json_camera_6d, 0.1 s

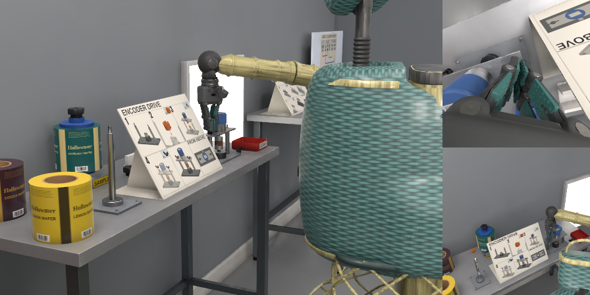R -41 -78 2190, 0 98 20, -87 10 -48, 3. Camera 519, 0 -98 -21
{"arm": {"position": [-0.041, -0.078, 2.190], "rotation": [0.486, 0.174, -0.856, -0.874, 0.096, -0.477], "gripper": 0.003}}

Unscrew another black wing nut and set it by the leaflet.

{"arm": {"position": [-0.042, -0.079, 2.190], "rotation": [0.815, 0.123, -0.566, -0.579, 0.162, -0.799], "gripper": 0.000}}
